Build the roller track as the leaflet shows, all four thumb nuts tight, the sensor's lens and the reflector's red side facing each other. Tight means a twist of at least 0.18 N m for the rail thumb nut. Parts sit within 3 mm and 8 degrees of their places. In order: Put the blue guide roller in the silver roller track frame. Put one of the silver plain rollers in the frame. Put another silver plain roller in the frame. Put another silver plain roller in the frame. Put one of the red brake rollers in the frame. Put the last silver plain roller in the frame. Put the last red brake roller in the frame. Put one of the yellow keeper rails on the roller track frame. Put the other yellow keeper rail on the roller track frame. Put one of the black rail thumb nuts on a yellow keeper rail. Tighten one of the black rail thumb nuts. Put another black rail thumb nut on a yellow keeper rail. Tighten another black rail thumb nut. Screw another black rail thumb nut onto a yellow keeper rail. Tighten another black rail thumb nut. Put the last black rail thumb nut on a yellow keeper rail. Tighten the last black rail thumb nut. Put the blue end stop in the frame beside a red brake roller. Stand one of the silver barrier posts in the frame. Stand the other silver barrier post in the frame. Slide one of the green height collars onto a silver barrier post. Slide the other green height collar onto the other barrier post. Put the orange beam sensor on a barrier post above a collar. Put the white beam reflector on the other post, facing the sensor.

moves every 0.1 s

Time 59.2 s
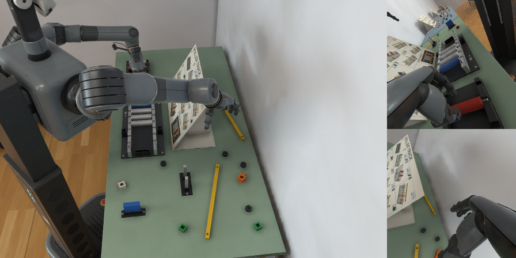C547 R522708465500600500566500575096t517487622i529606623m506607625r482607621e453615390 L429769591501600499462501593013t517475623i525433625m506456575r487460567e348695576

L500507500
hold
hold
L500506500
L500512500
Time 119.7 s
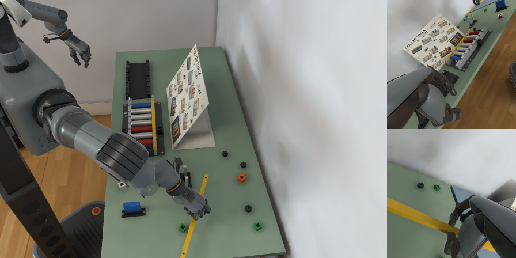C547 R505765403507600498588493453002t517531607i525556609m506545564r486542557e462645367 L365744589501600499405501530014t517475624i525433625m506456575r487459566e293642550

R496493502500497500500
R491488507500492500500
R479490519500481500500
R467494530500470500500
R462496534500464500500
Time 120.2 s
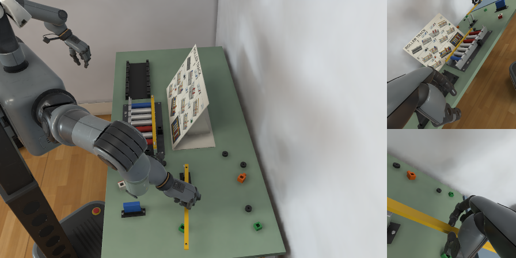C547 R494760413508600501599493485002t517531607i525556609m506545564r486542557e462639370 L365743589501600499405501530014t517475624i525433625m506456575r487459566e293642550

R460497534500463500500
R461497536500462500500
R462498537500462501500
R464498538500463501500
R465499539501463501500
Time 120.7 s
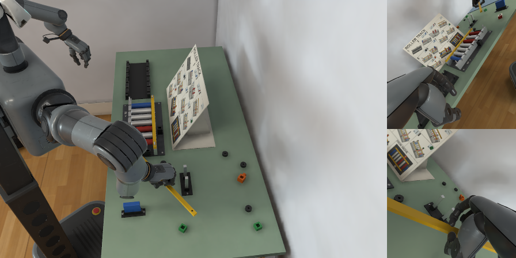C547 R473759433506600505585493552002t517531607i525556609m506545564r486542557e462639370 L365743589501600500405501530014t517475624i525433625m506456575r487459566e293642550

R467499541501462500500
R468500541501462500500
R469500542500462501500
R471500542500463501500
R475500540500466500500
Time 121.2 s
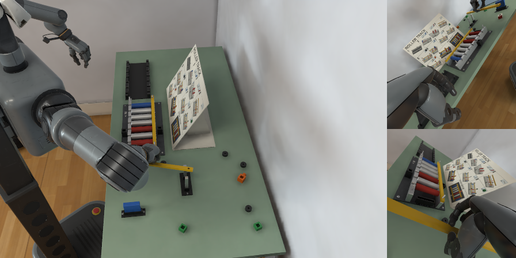C547 R456759454502600507533493594002t517531607i525556609m506545564r486542557e462650365 L365743589501600500405501530014t517475624i525433625m506456575r487459566e293642550

R477500538500469500500
R479499537501471501500
R481499535501472501500
R483499532501474500500
R483499533500474499500
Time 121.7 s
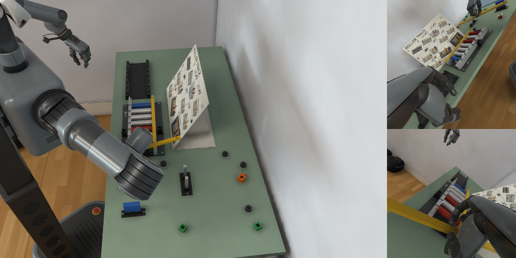C547 R447759471498600507486492599002t517531607i525556609m506545564r486542557e469666370 L365743588501600500405501530014t517475624i525433625m506456575r487459566e293642550

R482499535500472499500
R482499537500470500500e531505551
R483500538500469500500e530498562
R483500538500469500500e527487573
R485500539499471500500e520483577
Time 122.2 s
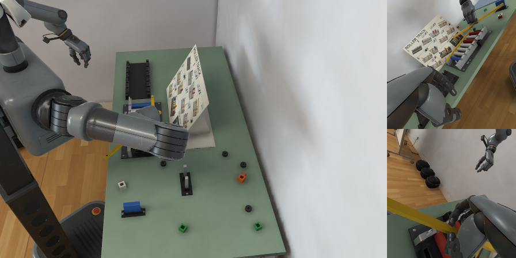C547 R437760490494600506436492576002t517531607i525556609m506545564r486542557e485667400 L365743588501600500405501530014t517475624i525433625m506456575r487459566e293642550

R487500539499472499500e510498566
R486500538500472500500e502514555
R485500541500470501500e496522556
R484500545500467501500e489525562
R486503540500471501500e485523554
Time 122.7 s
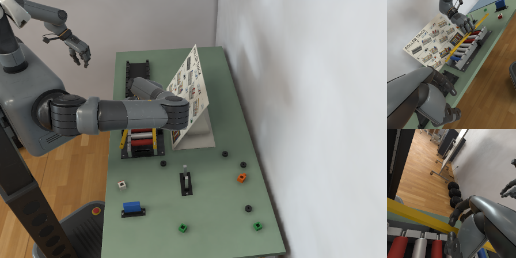C547 R428761514492600501403492525002t517531607i525556609m506545564r486542557e486674434 L365743588501600500405501530014t517475624i525433625m506456575r487459566e293642550

R489507529500479501500
R494511516501488500500
R498511505
R500508498i499489493m500500499
hold
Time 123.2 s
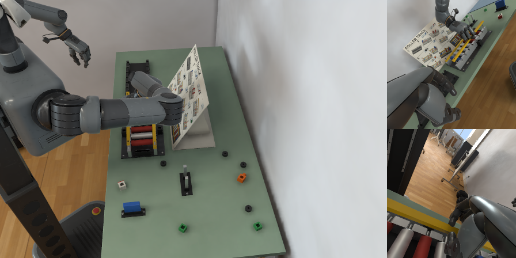C547 R426766520492600500401492510002t517531607i525556609m506545564r486542557e480681446 L365743588501600500405501530014t517475624i525433625m506456575r487459566e293642550

hold
hold
R500501501500501500500
R501503501500502501500
hold
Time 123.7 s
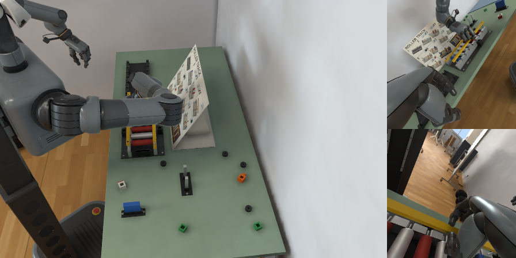C547 R426766520491600500401491512002t517531607i525556609m506545563r486542557e480682446 L365743589501600500405501530014t517475624i525433625m506456575r487459566e293642550

hold
hold
hold
R500500499500500499500
R500501499
R500503499
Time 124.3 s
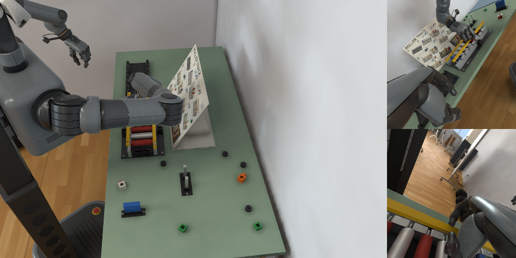C547 R426767520492600501401492512002t517531607i525556609m506545563r486542557e480682446 L365743589501600500405501530014t517475624i525433625m506456575r487459566e293642550

R500504500
R500505500
R500504500
hold
hold
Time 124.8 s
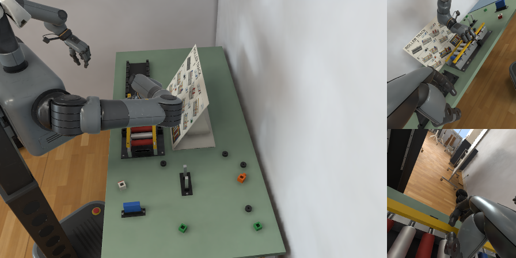C547 R426769520492600501401492512002t517531607i525556609m506545563r486542557e480683446 L365743589501600500405501530014t517475624i525433625m506456575r487459566e293642550

R500500500
hold
R500501500
R500506500
R500512499
R500512499
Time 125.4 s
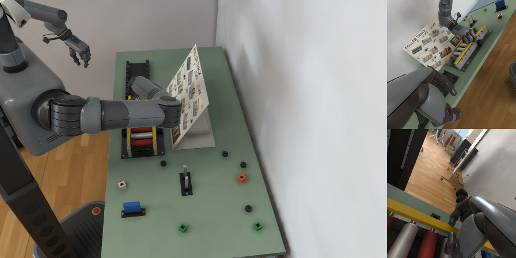C547 R426772520492600500401492512002t517531607i525556609m506545563r486542557e479685446 L365743589501600500405501530014t517475624i525433625m506456575r487459566e293642550

R500510500e498502503
hold
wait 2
R500503500t502508498i499492495
Rt501503499i500497498
Rt500499500i500501500
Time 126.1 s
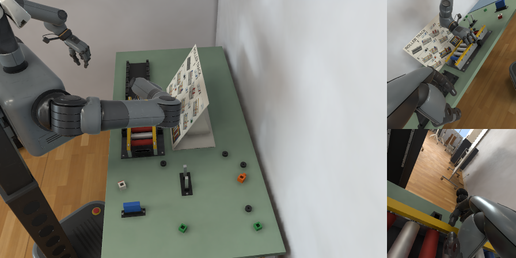C547 R426774520492600501401492512002t517531607i525556609m506545563r486542557e479685447 L365743588501600500405501530014t517475624i525433625m506456575r487459566e293642550

Rt500498500
Rt500497500i500502500
Rt500497501i500502500
Rt500494502i501507500m500500502r500499502
Rt500494502m500500506r500499505
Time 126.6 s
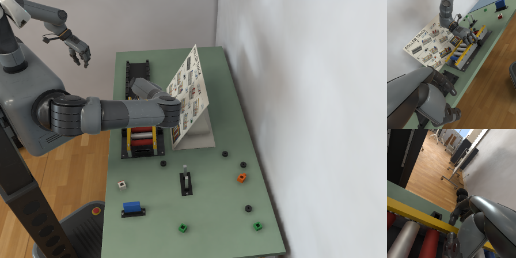C547 R426774520492600501401492512006t517529606i525560609m506545563r487542557e479686447 L365743588501600500405501530014t517475624i525433625m506456575r487459566e293642550

Rt500493503m500498507r500498506
Rm500499508r500499506
R501501500m500500506r500499505
R501495500
R501489501m500501502r500500502
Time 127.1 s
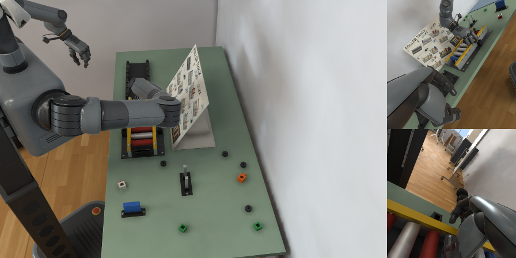C547 R426774520492600501401492512013t518524608i526564609m506544573r487540565e479685447 L365743588501600500405501530014t517475624i525433625m506456575r487459566e293642550

R500482501500500500500t499501500m500500501r500500501
R500479500t500504499m500500501
R500483499t500505499
R500490499
R500495500
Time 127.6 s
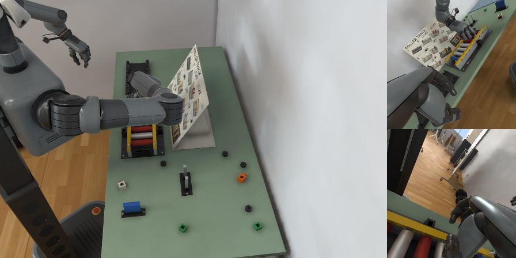C547 R426765520492600501401492512011t517526608i526564609m506544575r487540566e481681445 L365743588501600500405501530014t517475624i525433625m506456575r487459566e293642550

hold
hold
hold
Rt500500501i500502502m500500501
Rt500494508i501510510m500501511
Rt499479515i502525516m500515534
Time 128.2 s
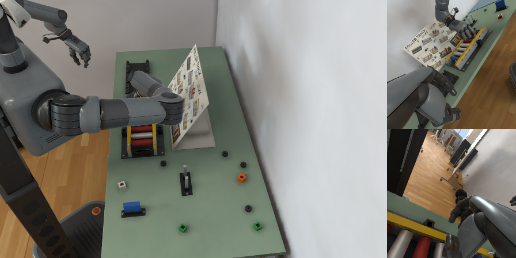C547 R426764520492600501401492512012t517527609i526567612m506544577r487540566e481681445 L365743589501600500405501530014t517475624i525433625m506456575r487459566e293642550

Rt500468514i503534512m500537546
Rt500468507i503530504m500558537
Rt501479501i501515500m500545518
Rt500490499i501506499m500527502
Rt500495499i500502500m500513500
